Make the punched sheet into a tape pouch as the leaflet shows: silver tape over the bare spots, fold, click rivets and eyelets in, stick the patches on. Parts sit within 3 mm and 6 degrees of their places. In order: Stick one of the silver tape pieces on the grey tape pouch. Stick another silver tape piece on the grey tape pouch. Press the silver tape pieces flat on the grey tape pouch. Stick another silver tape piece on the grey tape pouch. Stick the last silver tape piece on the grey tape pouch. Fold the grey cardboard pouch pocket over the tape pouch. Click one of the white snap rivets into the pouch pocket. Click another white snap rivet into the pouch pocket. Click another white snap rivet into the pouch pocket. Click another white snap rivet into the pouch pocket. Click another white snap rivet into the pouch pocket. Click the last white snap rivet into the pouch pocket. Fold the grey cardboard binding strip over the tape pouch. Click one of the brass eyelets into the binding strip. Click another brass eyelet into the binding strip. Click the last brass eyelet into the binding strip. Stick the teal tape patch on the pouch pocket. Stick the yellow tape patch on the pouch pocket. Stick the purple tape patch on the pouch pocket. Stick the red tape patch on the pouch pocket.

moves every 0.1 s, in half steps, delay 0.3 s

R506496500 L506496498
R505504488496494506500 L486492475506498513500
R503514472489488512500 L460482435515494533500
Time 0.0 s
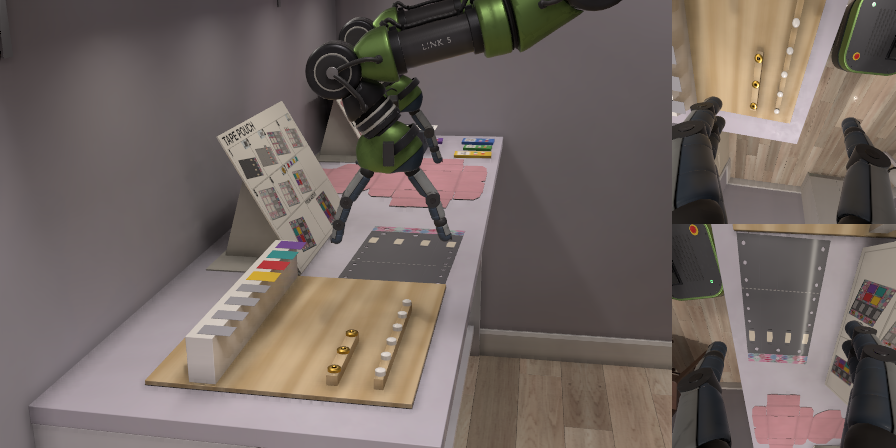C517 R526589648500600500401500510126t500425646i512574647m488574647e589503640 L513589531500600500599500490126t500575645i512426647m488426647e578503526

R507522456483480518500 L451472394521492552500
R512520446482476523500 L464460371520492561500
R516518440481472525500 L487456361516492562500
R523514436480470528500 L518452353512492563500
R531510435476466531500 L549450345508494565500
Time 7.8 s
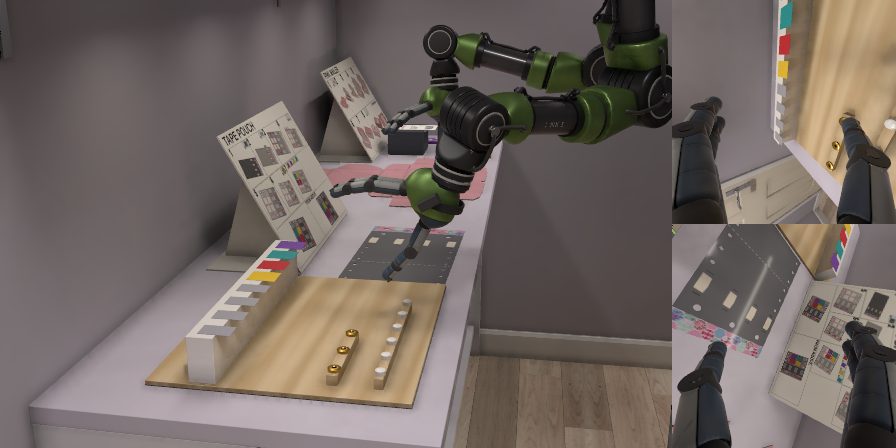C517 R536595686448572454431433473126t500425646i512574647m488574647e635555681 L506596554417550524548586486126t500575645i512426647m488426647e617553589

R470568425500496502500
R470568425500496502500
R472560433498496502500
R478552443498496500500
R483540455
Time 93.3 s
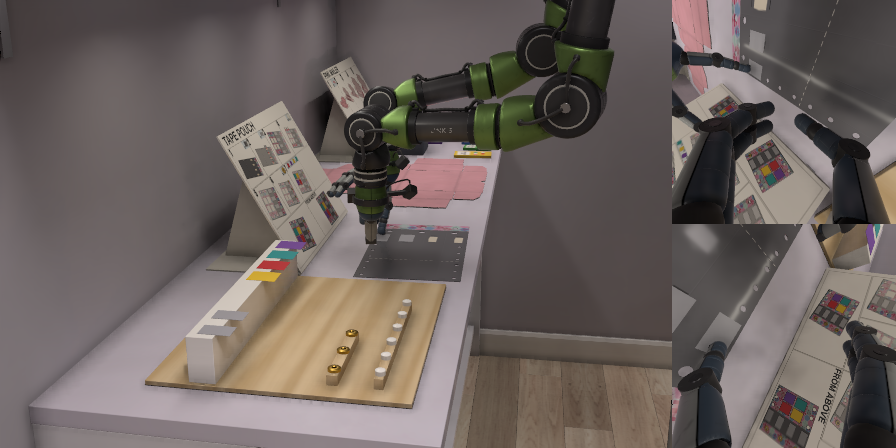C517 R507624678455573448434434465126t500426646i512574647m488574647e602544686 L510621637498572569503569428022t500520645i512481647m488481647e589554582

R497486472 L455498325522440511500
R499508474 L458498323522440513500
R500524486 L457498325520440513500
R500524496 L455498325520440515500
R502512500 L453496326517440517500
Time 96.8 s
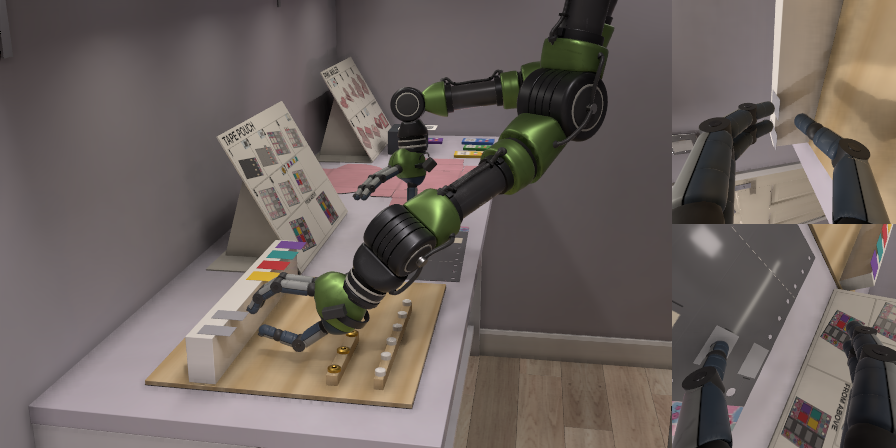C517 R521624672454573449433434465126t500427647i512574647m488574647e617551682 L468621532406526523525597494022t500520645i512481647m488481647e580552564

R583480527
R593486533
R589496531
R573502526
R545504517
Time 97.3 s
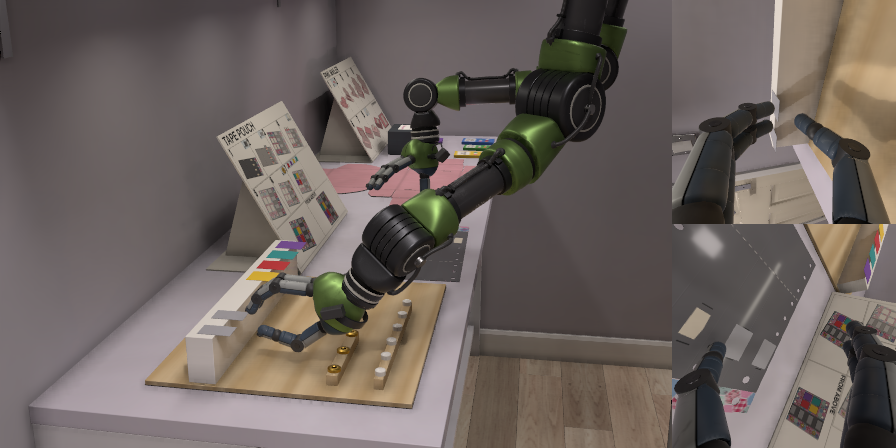C517 R530619675454572449434433466126t500425645i512574647m488574647e626553682 L468621532406526523525597494022t500520645i512481647m488481647e580552565

R522502509
hold
hold
hold
hold
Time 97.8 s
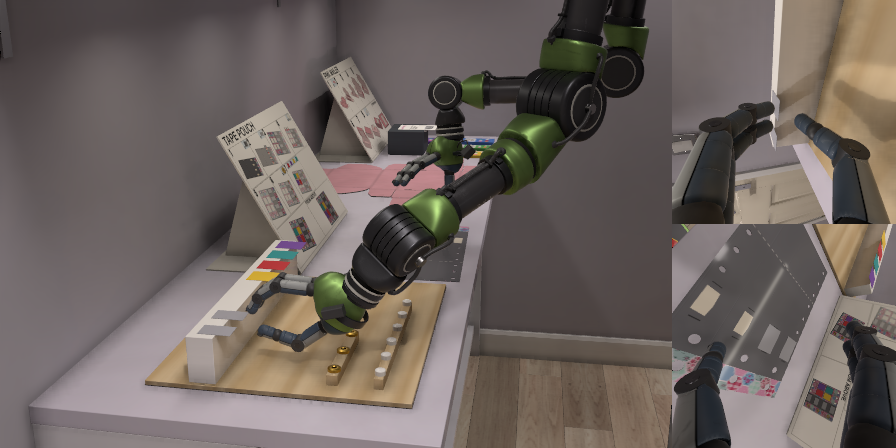C517 R541619679453572448434433466126t500425645i512574647m488574647e638555680 L468621532406526523525597494022t500520645i512481647m488481647e580552564

hold
R502500502
L504496502
hold
hold
R504498502
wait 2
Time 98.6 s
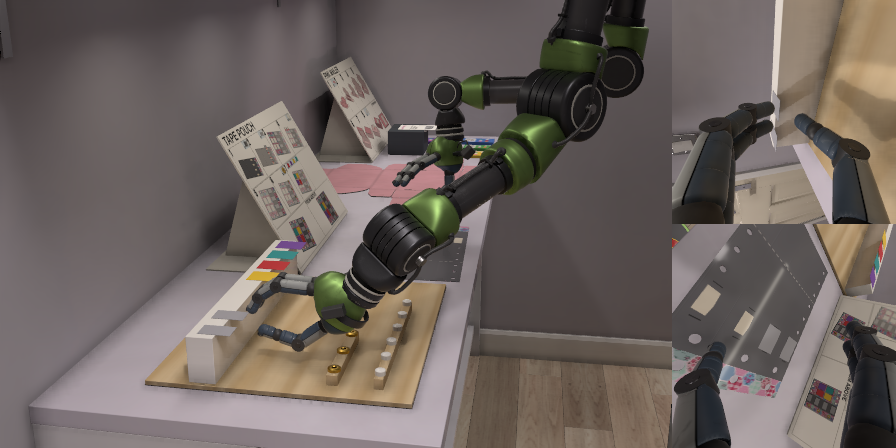C517 R541620679454572448434433466126t500425645i512574647m488574647e638555680 L468621532406526523525597494022t500520645i512481647m488481647e580552565

L480498503t500495500i500505500m500505500
R502500500 L462500507
L456500509t500495500i500505500m500505500
L468500509t500495500i500506500m500506500
L484498505500498500500t500495500i500505500m500505500
Lt500495500i500506500m500506500
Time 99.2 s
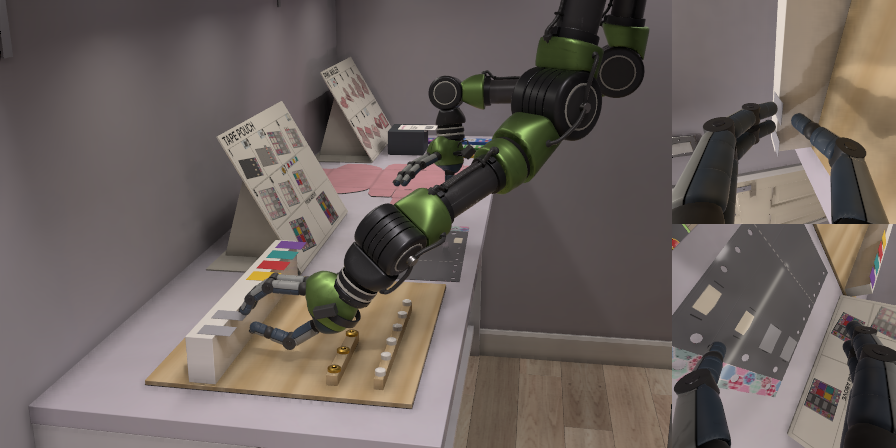C517 R541620679453572448434433466126t500425645i512574647m488574647e638555680 L464621533406526523525597494014t500516645i512485647m488484647e578552564

Lt500495500i500506500m500506500
Lt500495500i500506500m500506500
Lt500499500i500502499m500502499
Lt500498499i500503498m500503498
L502500500
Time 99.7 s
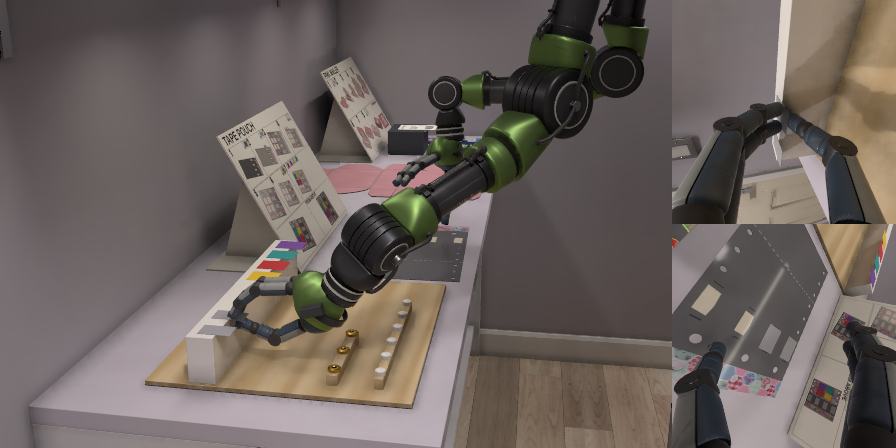C517 R541620679453572448434433466126t500425645i512574647m488574647e638555680 L460621534406526522525597494000t500509646i512492647m488492647e575550562

hold
Lt500499499
hold
hold
L504490500i500502500m500501500
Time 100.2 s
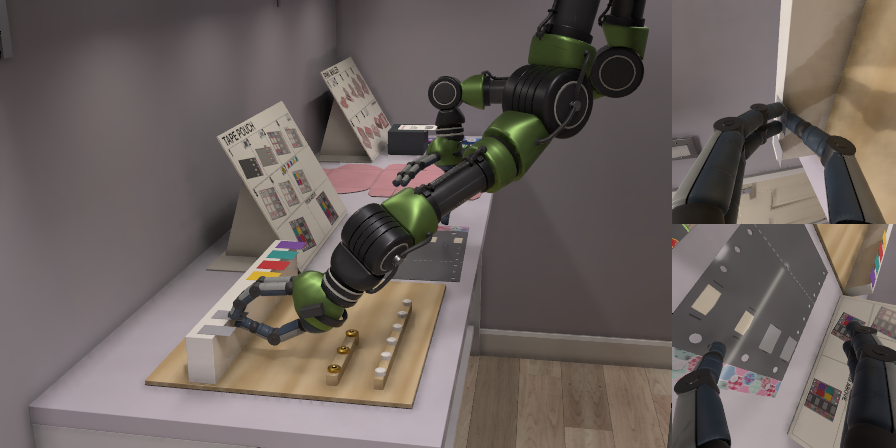C517 R541620679453572448434433466126t500425645i512574647m488574647e638555680 L460621534406526522525597494000t500508645i512492647m488492647e574550562

L504482500t500500501i500500501m500500501
L506470500t500502500i500498500m500498500
L514464498500502500500
L542462493500506498500
L574466492500512496500
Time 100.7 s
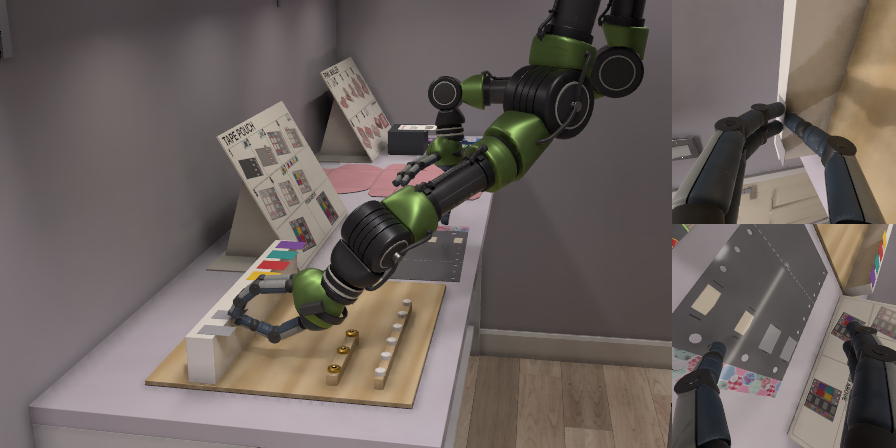C517 R541620679454572448434433466126t500425645i512574647m488574647e638555680 L460619534406526522525597494000t500509646i512492648m488492647e575551563

L606470517498524494500
L622474552496536490500
L617482598494544488500
L600490627492546488500
L585498649492548488500
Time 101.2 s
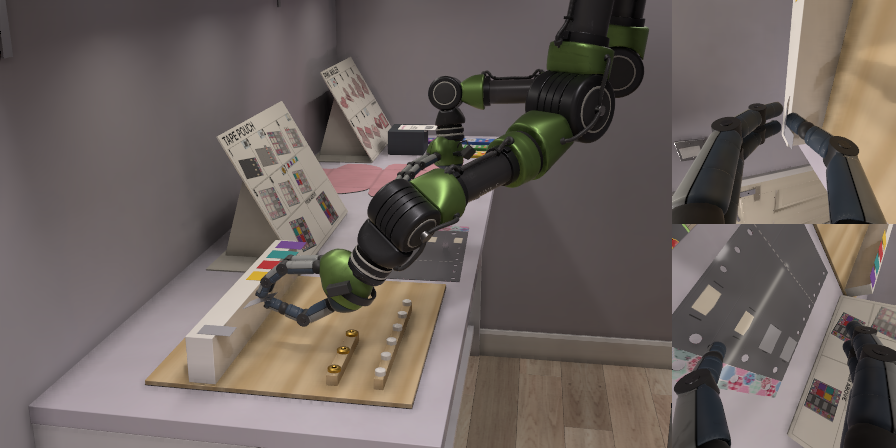C517 R541620679454572448434433466126t500425645i512574647m488574647e638555680 L474613534409529530528596491003t500510645i512490647m488490647e584553567

L577502654492548488500
L575504654490548488500t500499501
L575504654490546488500
L575504654488546490500
L575502654488546490500
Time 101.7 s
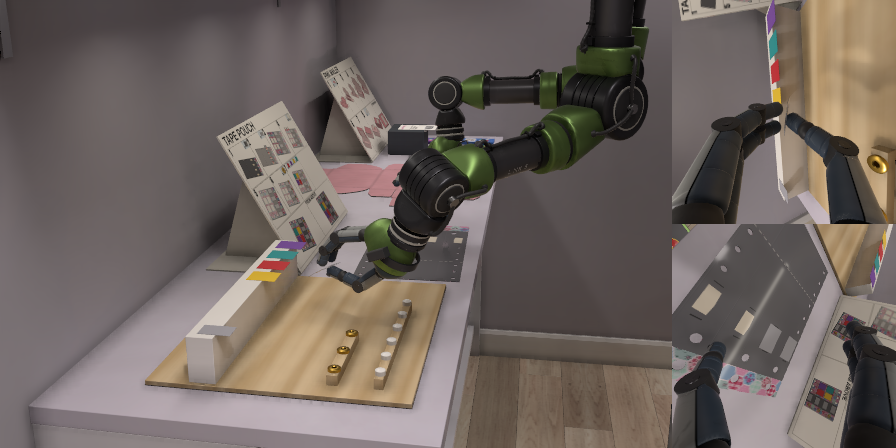C517 R541620679453572448434433466126t500425645i512574647m488574647e638555680 L494612563428540556532591475003t500510645i512490647m488490647e601555578

L573502654488548492500
L573504654488548492500t500500499
L573504654488548494500
L575504654486546494500t500501499
L573504654486546496500
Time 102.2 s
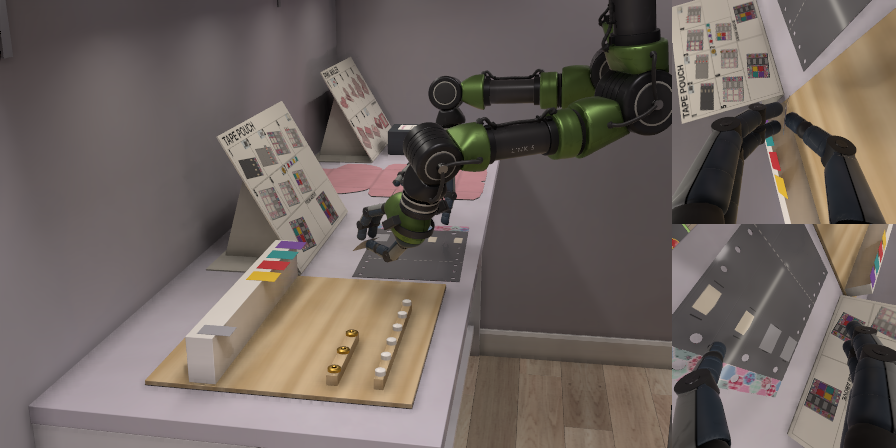C517 R541620679453572448434433466126t500425645i512574647m488574647e638555680 L511613598454552572527586456002t500509646i512490647m488490647e614554581

L573504656486546496500
L571504658486546498500
L571504658486546498500
L571512658486548498500
L567520654486546500500
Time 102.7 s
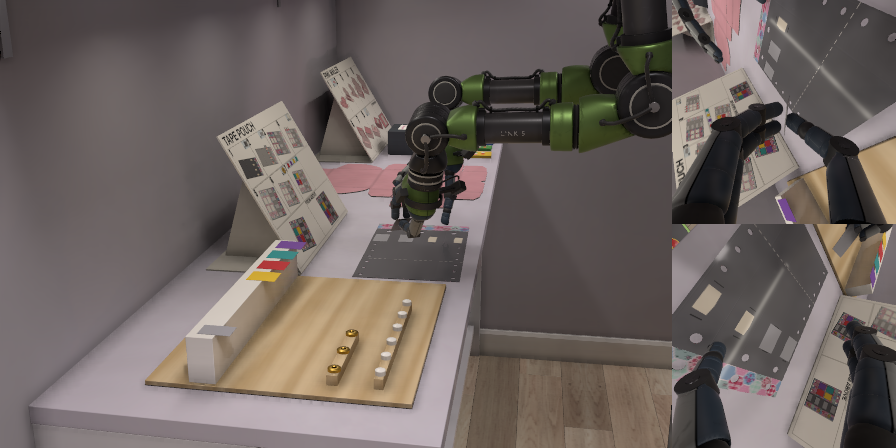C517 R541620679453572448434433466126t500425645i512574647m488574647e638555680 L527614632483562577513579440003t500510645i512490647m488490647e617553573

L556536638488542500500t500500501
L544546615490536500500
L527550585492524500500
L518546561496514500500
L509542534
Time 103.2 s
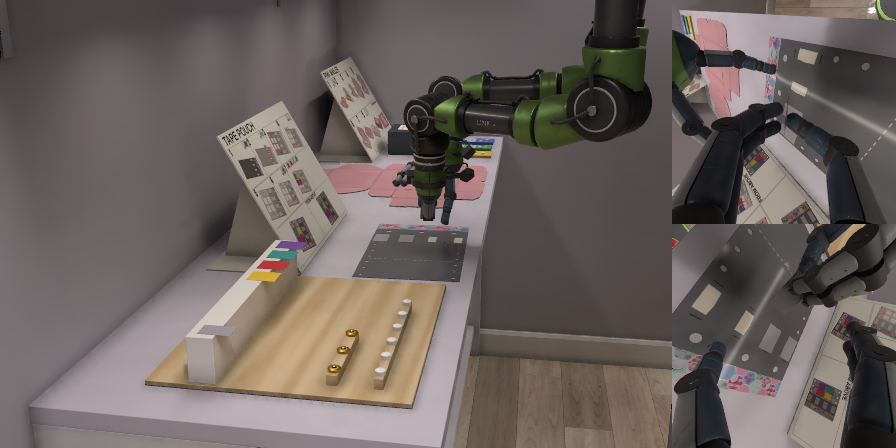C517 R541620680453572448434433466126t500425645i512574647m488574647e638555680 L542619664508570571492571430003t500510645i512490647m488490647e602555575

L504538514
L500534496498500502500
L498532486496500502500t500500499
L499528482496500502500
L498522484496500502500
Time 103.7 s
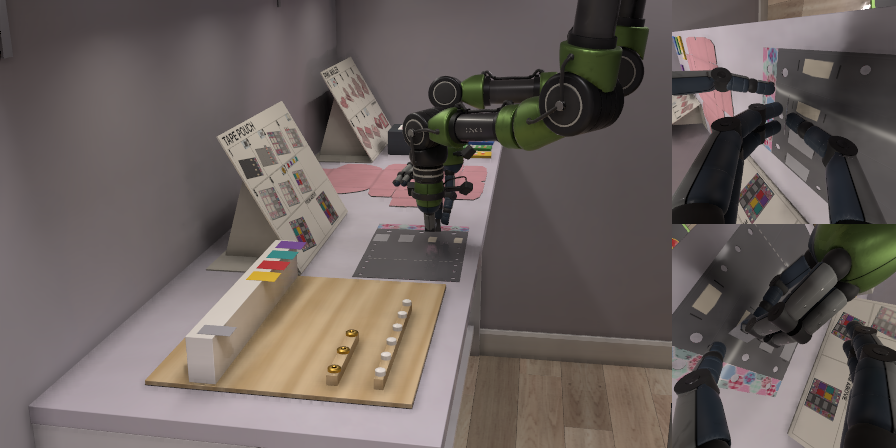C517 R541620680453572448434433466126t500425645i512574647m488574647e638555680 L545629674514572568486569430003t500510646i512490647m488490647e594555585

L498514490
L500506494498500500500
hold
L502498500
hold
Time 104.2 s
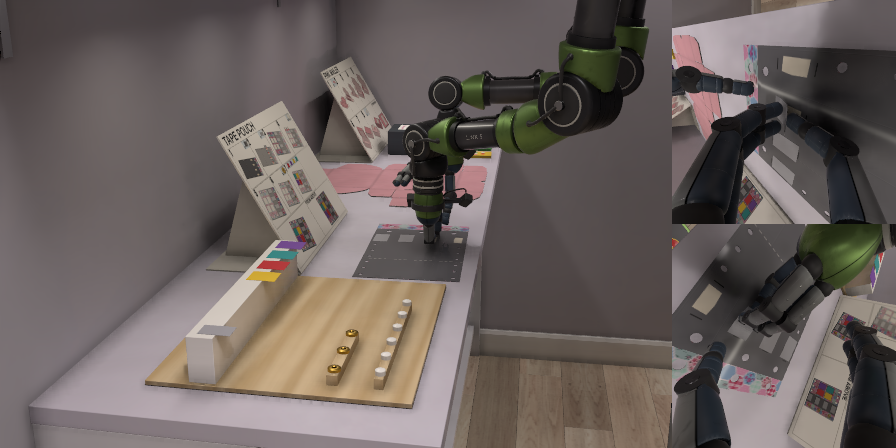C517 R541620680453572448434433466126t500425645i512574647m488574647e638555680 L544635671513574566485567428003t500510645i512490647m488490647e593555585

Lt500499501
hold
hold
hold
hold
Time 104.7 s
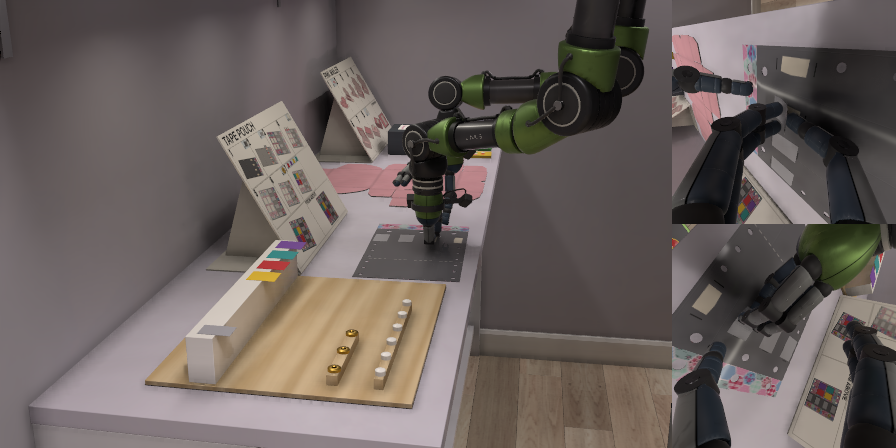C517 R541620680453572448434433466126t500425645i512574647m488574647e638555680 L544635671514574566485567427002t500510645i512490647m488490647e593555585

hold
Lt500501499
L500500498
hold
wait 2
R487502482
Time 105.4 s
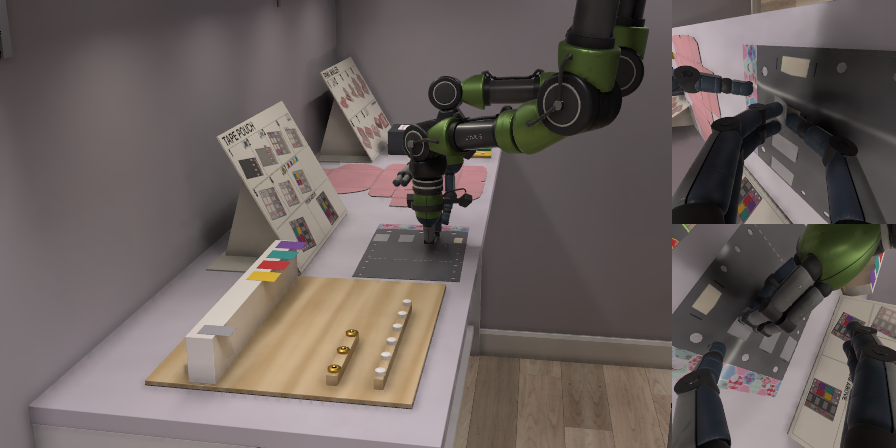C517 R541620680453572448434433466126t500425645i512574647m488574647e638555680 L544635671514574566485567427002t500510645i512490647m488490647e593555585

R471504465
R461508457
R465512461 Lt500500501
R479518473
R490522488
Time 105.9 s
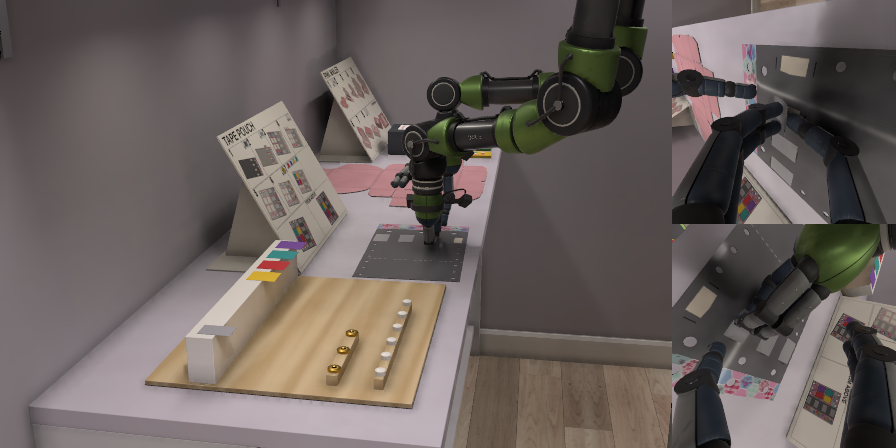C517 R539620677453572448434433466126t500425645i512574647m488574647e637555680 L544635671514574566485567427003t500510645i512490647m488490647e593555585

R500522496
R504520500
L502500496
Rt500498500 L500500494t500499499
hold
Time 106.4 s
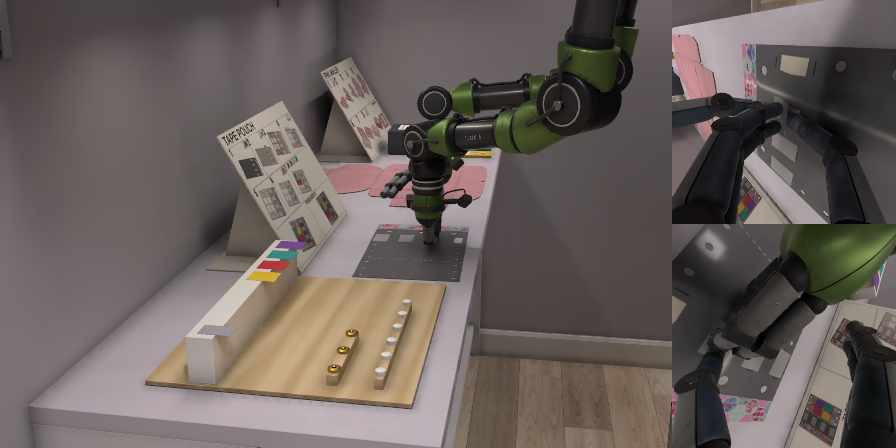C517 R534624672454572448434433466126t500425645i512574647m488574647e632554680 L544635671514574566485567427003t500510646i512490647m488490647e593555585

Rt500495499 L500500494
Rt500494498 L500498494
R500508498t500493497 L500498494
hold
R502506498t500492496
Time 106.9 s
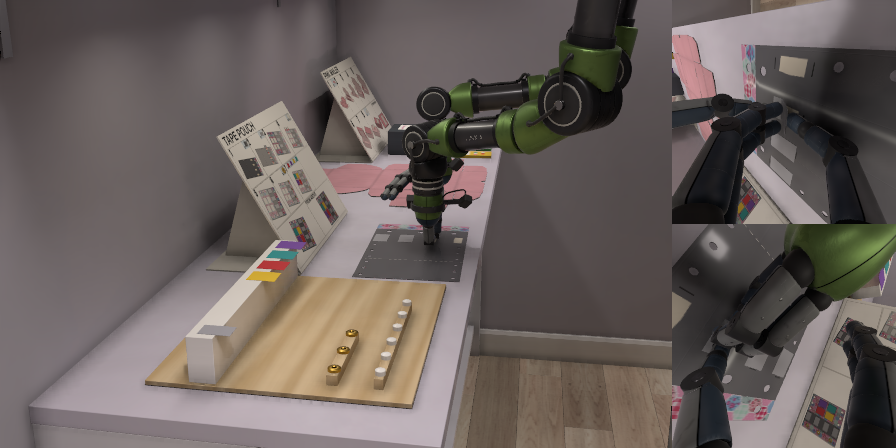C517 R535624672455573449433435465126t500429647i512574647m488574647e631554681 L544635671514574566485567427003t500510645i512490647m488490647e593555585

Rt500492496
Rt500492496
Rt500492496
Rt500492497
Rt500492497 Lt500501501
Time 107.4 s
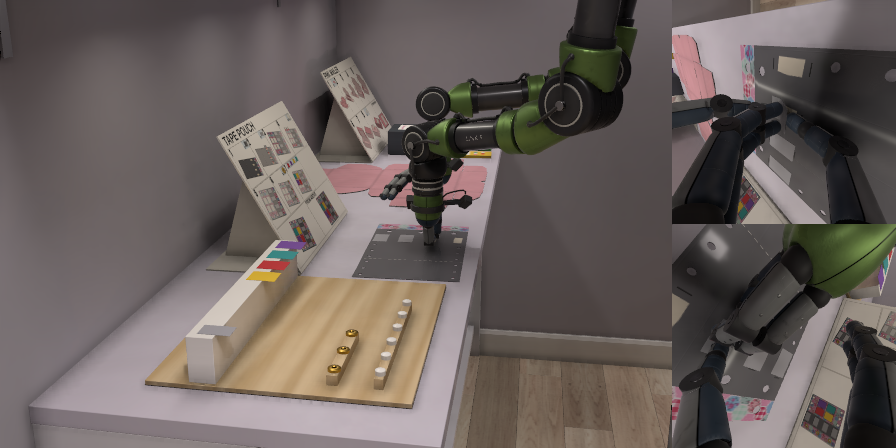C517 R534624672455573449433434465126t500427646i512574647m488574647e631554681 L544635670514574566485567427003t500510645i512490647m488490647e593555585

Rt500491497
R504508500 Lm500501500
Rt500491496
Rt500491495
hold
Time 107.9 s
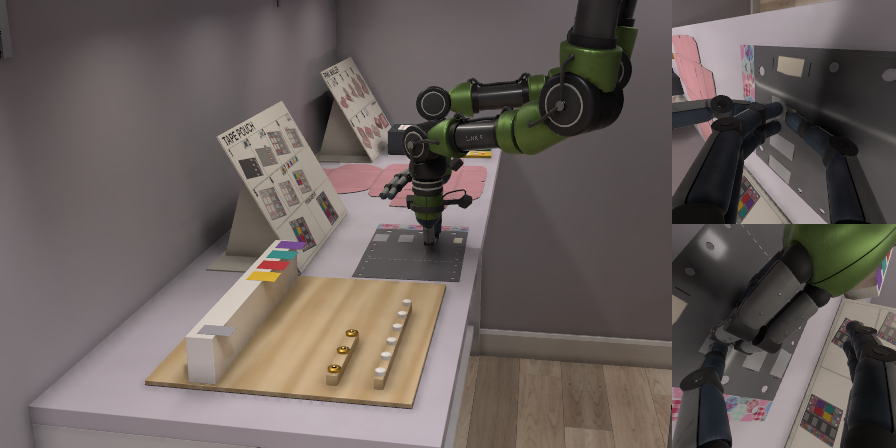C517 R534624672454573449433434465126t500426646i512574647m488574647e631554680 L544635670514574566485567427003t500510646i512490647m488490647e593555585

Rt500492494
hold
L500498496
Rt500491496 L500496492
L498494488
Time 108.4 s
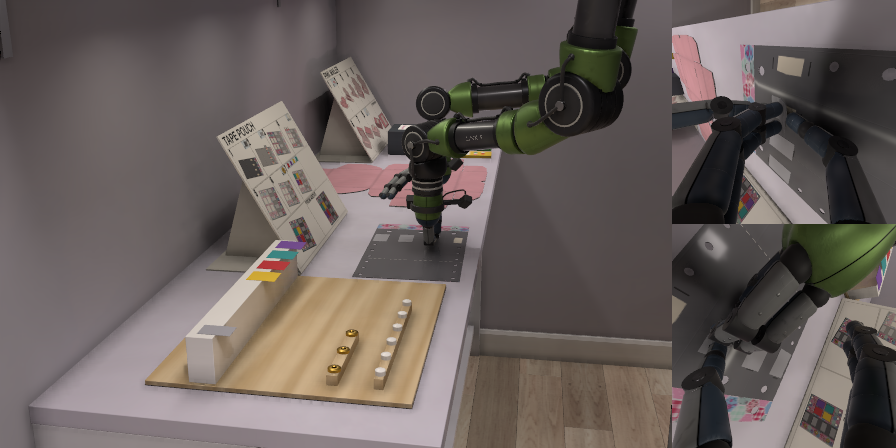C517 R534624672454573449433434465126t500425646i512574647m488574647e631554680 L544635670514574566485567427003t500511646i512490647m488491647e593555585

L498492488
L498494492
hold
hold
Rt500492497
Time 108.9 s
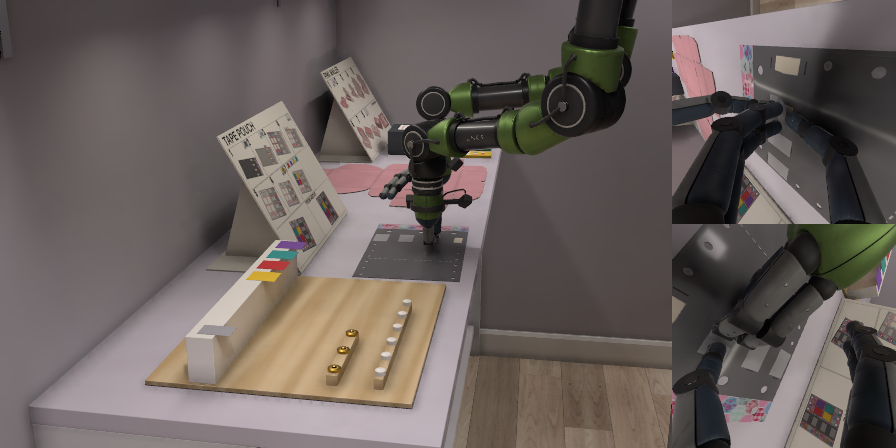C517 R534624672454573449434434465126t500425645i512574647m488574647e631554680 L544634668514574566485567427003t500511646i512490647m488491647e594555584

hold
hold
hold
L500490494t500501500m500499500
L498482486t500509500i500491500m500490500
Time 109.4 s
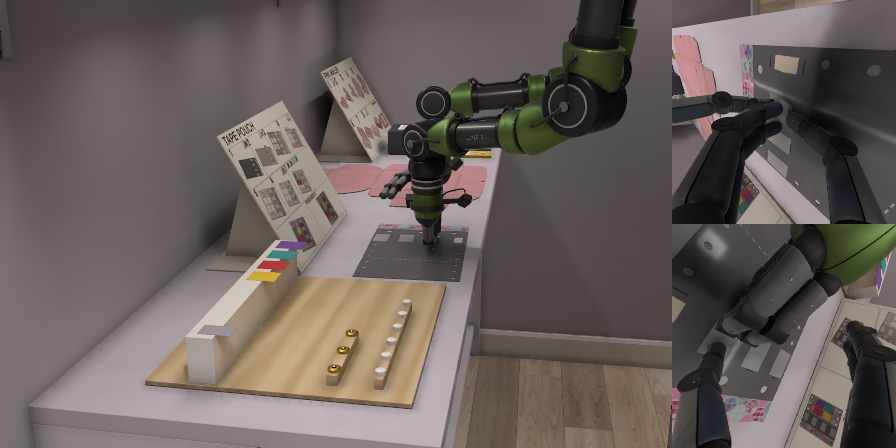C517 R534624672454573449433434465126t500425645i512574647m488574647e631554680 L544634668514574566485567427003t500511646i512490647m488491647e594555583

L497474474
R504508498 L495472464
R500502496 L491472454500498500500
R498494494t500493497 L488472442502494500500t500502500
R496482494t500494497 L479472413506482500500
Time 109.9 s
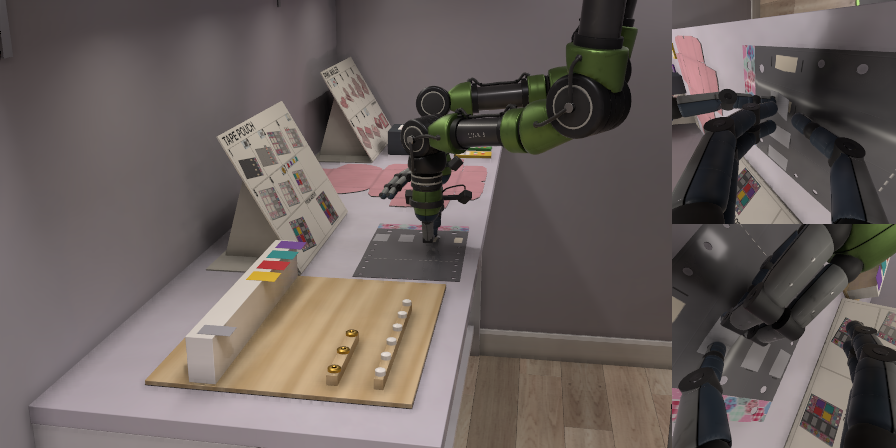C517 R534624672454573449433434465126t500424645i512574647m488574647e631554680 L543631665514574566485567427018t500518646i512483647m488483647e596555582

R498474494t500497498 L468468385510470498500
R502480488t500503501 L454472359514460498500
R507496480t500506503 L445478344518454501500
R507518482 L437488338518452503500
R504530490t500504502 L431494338518452503500
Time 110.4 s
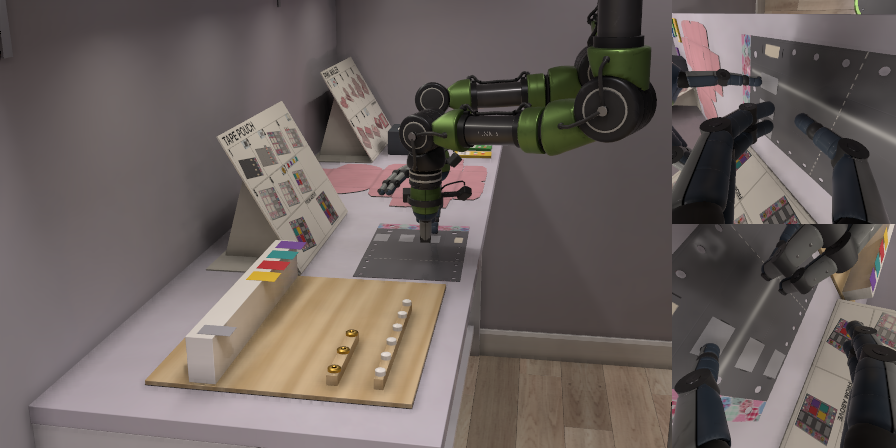C517 R533621671454572449434433466126t500418643i512574647m488574647e631554680 L538624648506571570494570429022t500521646i512481647m488481647e604555574

R502528500 L427496340516452504500
R500512502t500501500 L427496340516450506500
R500494502 L427498340516450506500
R498480498 L427498340516450508500
R496478486t500498499 L425496340516450508500
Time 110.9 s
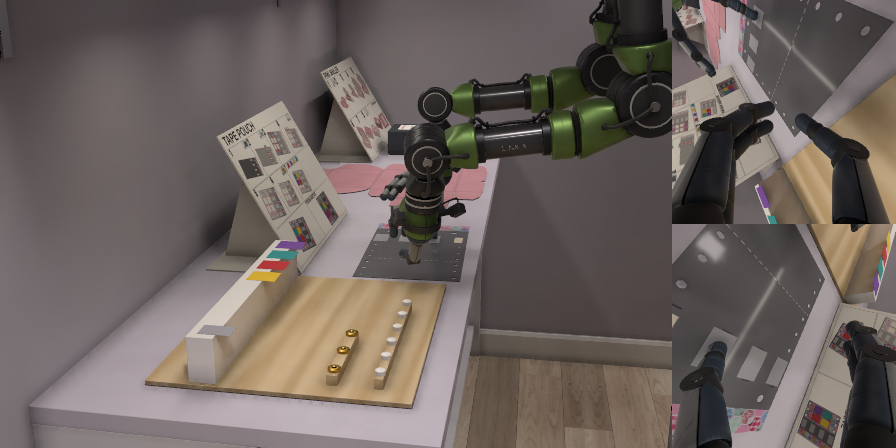C517 R534624669454572449434433466126t500426646i512574647m488574647e632554680 L523621613479561577516579441022t500521646i512481647m488481647e615554576

R497488474 L427496340514450510500
R499510474 L427496338514450510500
R500524484 L427496338512450512500
R502524496 L425496338512450512500
R500510500 L427496342510450512500
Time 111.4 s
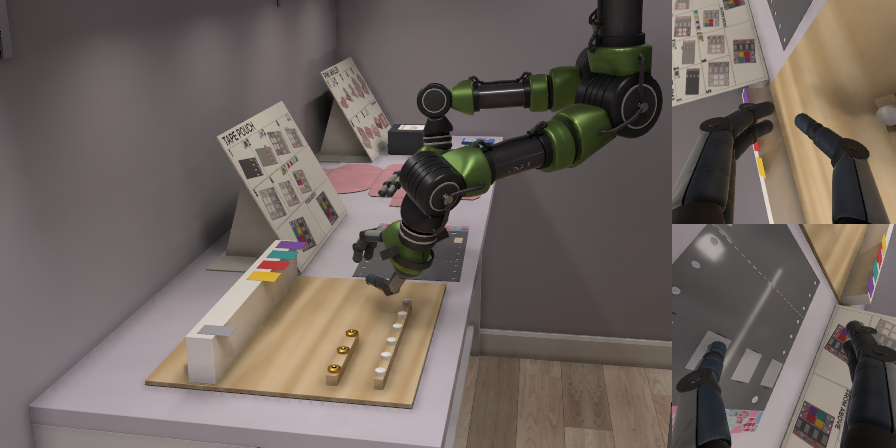C517 R533622666454572449434433466126t500425645i512574647m488574647e632554680 L506620578448549570529587461022t500521646i512481647m488481647e607555581

R502494500 L425496342510450514500
R504478502 L425496344508450514500
R528468515 L419496351507452516500
R553466530 L416498365506454514500
R583476543 L415502403504460512500
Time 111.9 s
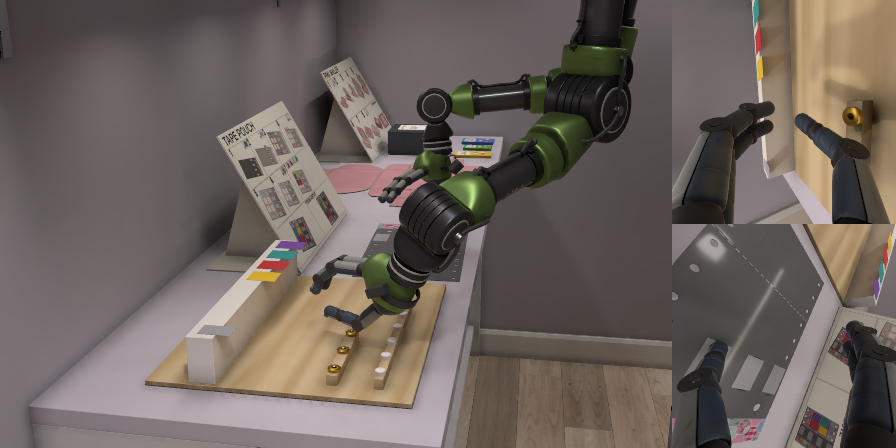C517 R533624665454573449434434465126t500426646i512574647m488574647e631554680 L489619542421537550531593481022t500521646i512481647m488481647e592555572

R595484549 L420506441502468510500
R591498547 L431508480502480506500
R575508540 L444508500
R547510525 L466504507500496500500
hold
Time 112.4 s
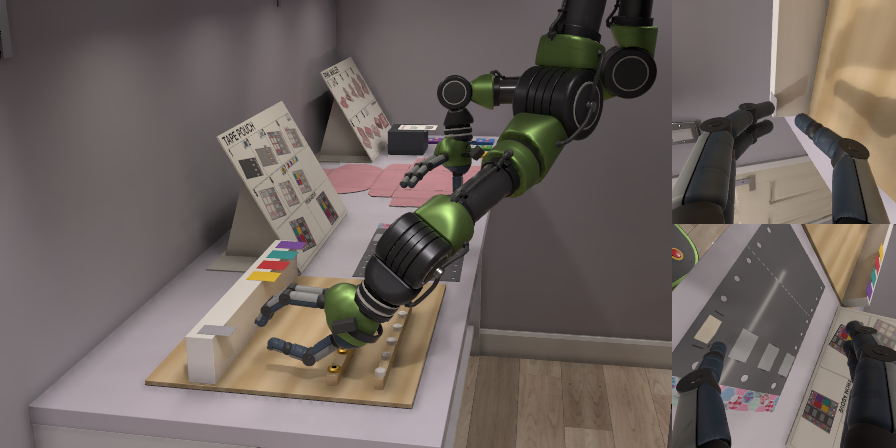C517 R547618672453572449434433466126t500425645i512574647m488574647e643555679 L471620518407526526526596493022t500521646i512481647m488481647e577550557

hold
hold
hold
hold
hold
L502498504
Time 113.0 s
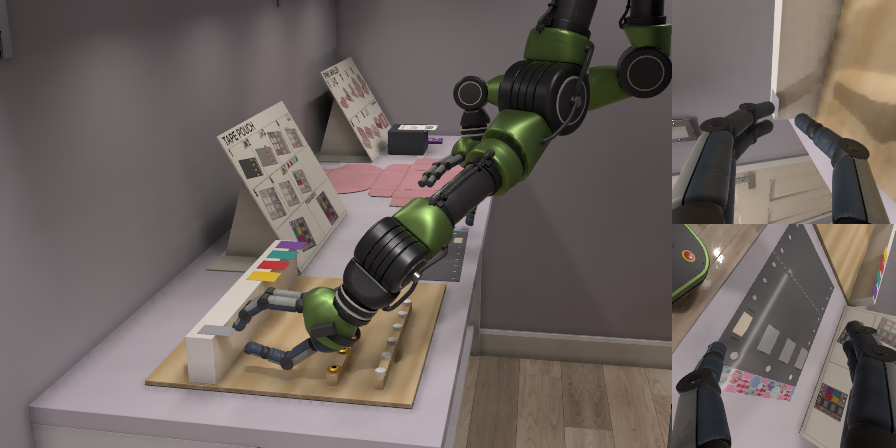C517 R554620676453572448434433466126t500425645i512574647m488574647e651555677 L465621519406526523525597494022t500521646i512481647m488481647e571548555

hold
L504496504
L504496502
hold
hold
L482498503t500494500i500505500m500505500
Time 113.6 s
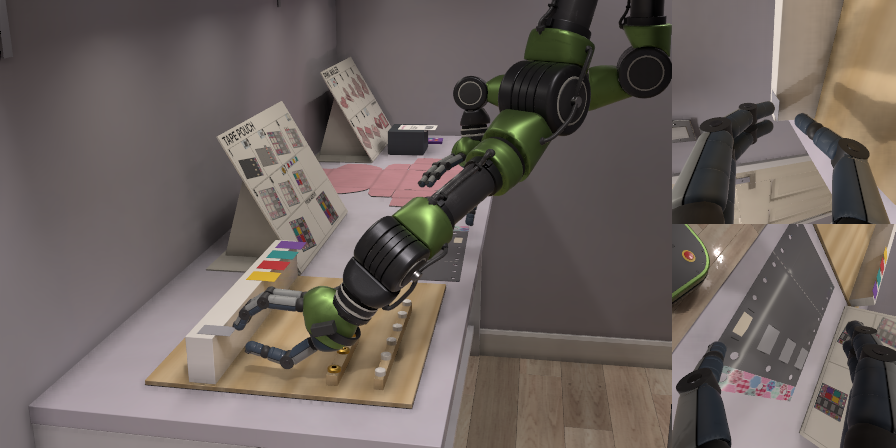C517 R554620676454572448434433466126t500425645i512574647m488574647e651555677 L465621519406526523525597494022t500521646i512481647m488481647e571548555

L464498507i500506500m500506500
L458498509t500494500i500506500m500506500
L468498507t500494499i500507499m500506499
L484498503t500494500i500506500m500506500
Lt500494500i500506500m500505500
Lt500495500i500506500m500505500
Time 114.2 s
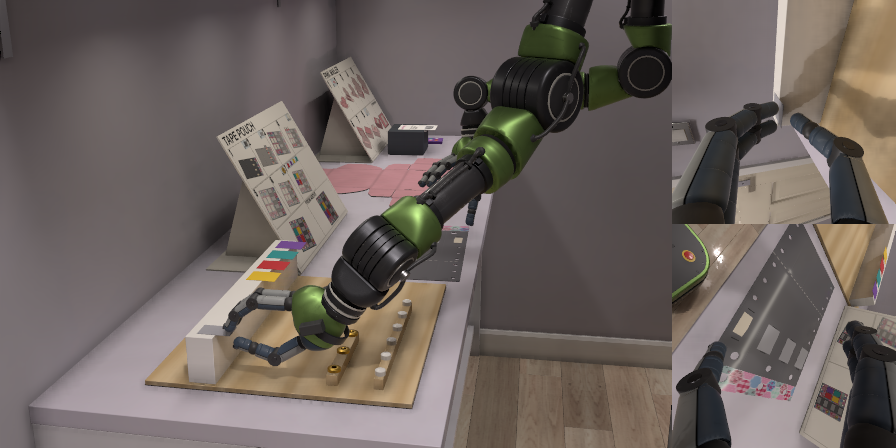C517 R554620676453572448434433466126t500425645i512574647m488574647e651555677 L460621520406526523525597494012t500515646i512486647m488486647e567546553

Lt500498499i500502499m500501499
Lt500498498i500503498m500502498
hold
Lt500499499m500502499
hold
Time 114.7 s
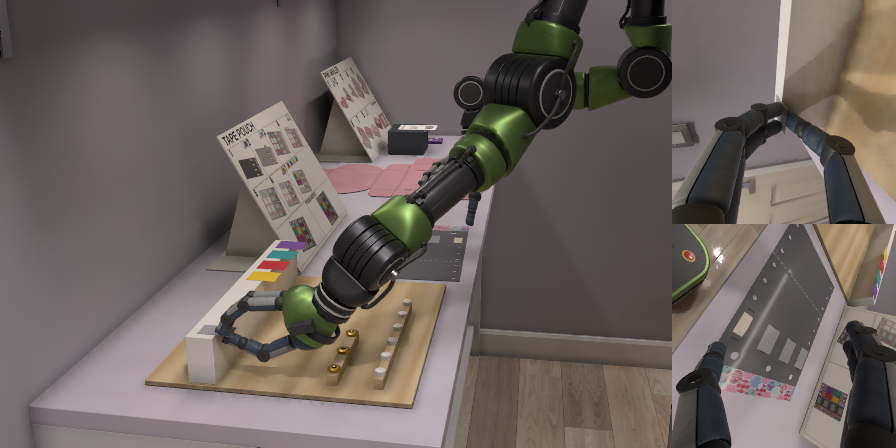C517 R554620676453572448434433466126t500425645i512574647m488574647e651555677 L458621520406526523525597494000t500508646i512492648m488491647e565545552

hold
L504490502i500501500m500501500
L504480500t500499500i500501500m500501500
L506470500t500501500i500499500m500499500
L514464498i500499500m500499500
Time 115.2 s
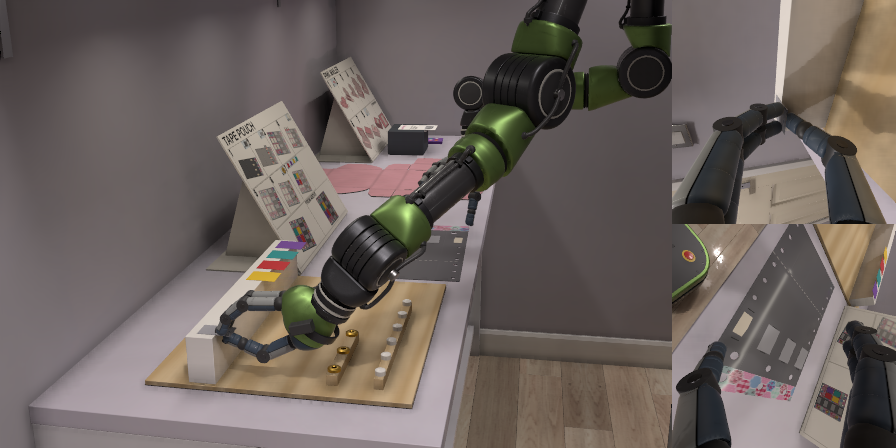C517 R554620676453572448434433466126t500425645i512574647m488574647e651555677 L457621520406526523525597494000t500508645i512492647m488491646e565545552

L542464493500504500500m500501500
L574464492498510498500m500501500
L610470515498522494500
L626474550496532490500
L623482594494540488500t500499500
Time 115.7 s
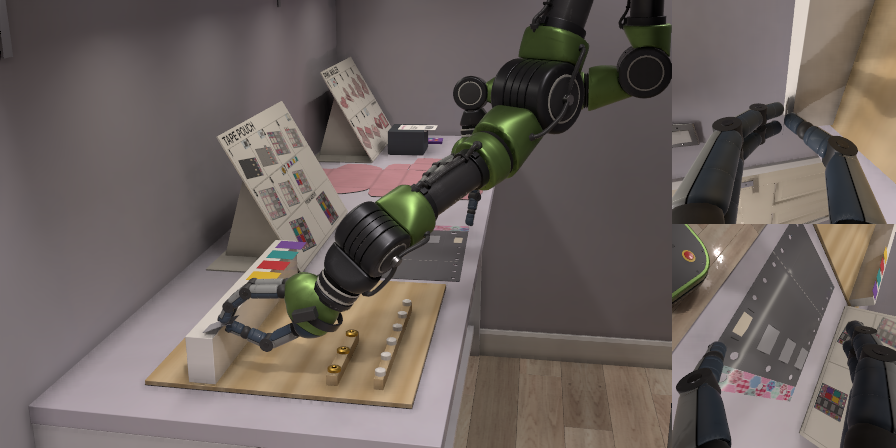C517 R554620676454572448434433466126t500425645i512574647m488574647e651555677 L460616520406526523526596494001t500509645i512491647m488491646e570548555

L610490626494542488500
L595498645494544488500
L589502651494544490500
L585502653492544490500
L585502653492544490500
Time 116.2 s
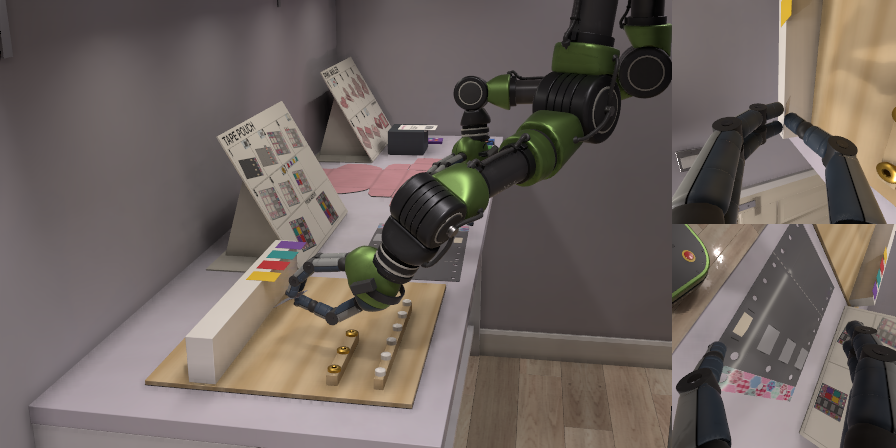C517 R554620676453572448434433466126t500425645i512574647m488574647e651555677 L484611532416535542531594484000t500509645i512491647m488492646e588554567

L585502653490544490500
L585504651490544492500t500501500
L585504651490542492500
L585502651490542492500
L585502651488542494500
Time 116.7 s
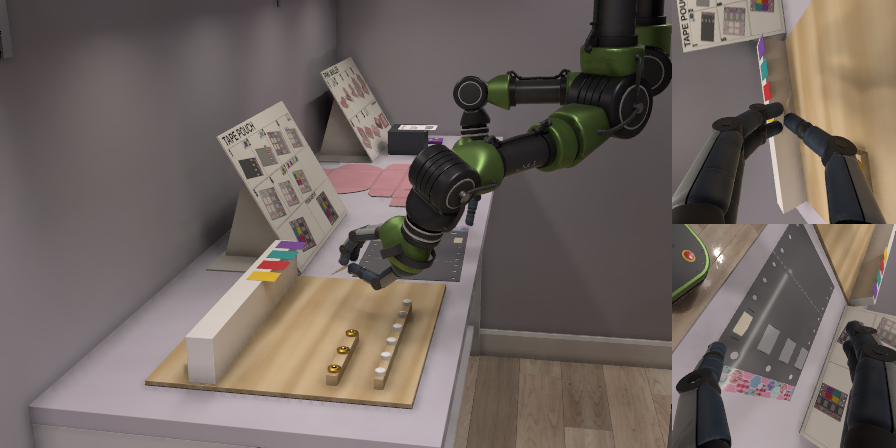C517 R554620676453572448434433466126t500425645i512574647m488574647e651555677 L503612566437545563532589468000t500508645i512491647m488492646e605555581

L585502651488544494500
L583504651488542494500
L583504651488542496500
L583504651488542496500
L583504651488542498500
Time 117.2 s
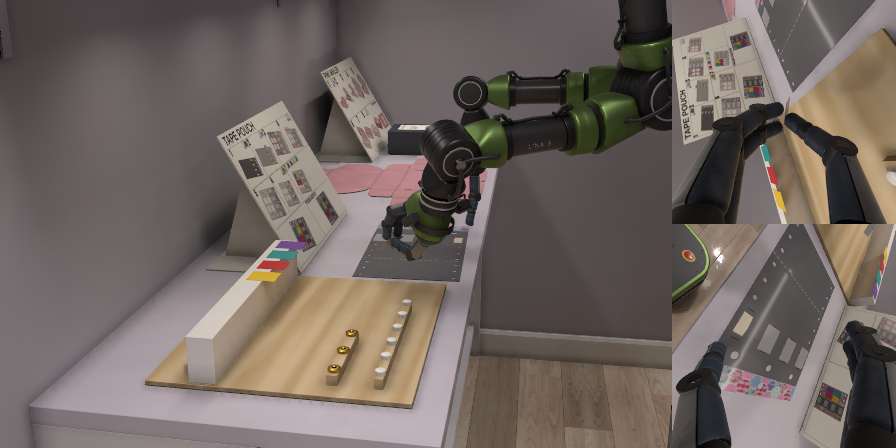C517 R554620676453572448434433466126t500425645i512574647m488574647e651555677 L522613600462554575524584451001t500509645i512491647m488492646e622552582

L581502653488542498500t500499500
L581504655488542498500
L579510655486544498500
L577520652486542500500
L564534636488538500500
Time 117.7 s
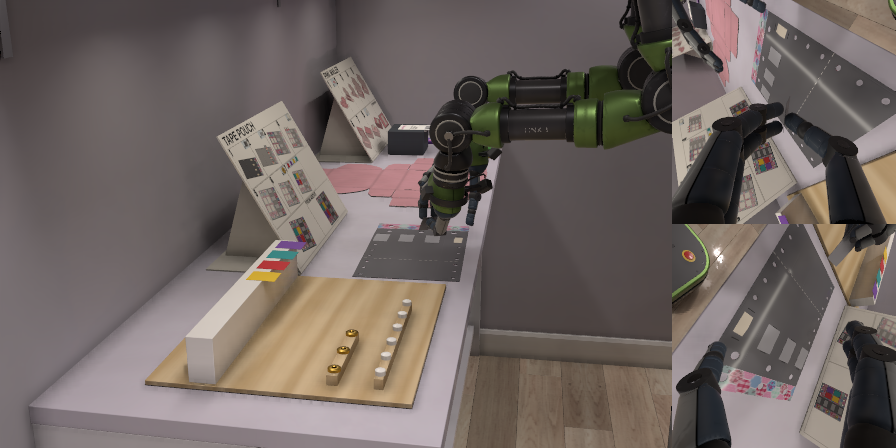C517 R554620676453572448434433466126t500425645i512574647m488574647e651555677 L541615633488563576509577437001t500509645i512491647m488492646e624551567

L548546616490532500500
L529550585494522500500
L518548561498514500500
L509544534t500501500
L505538516500502500500
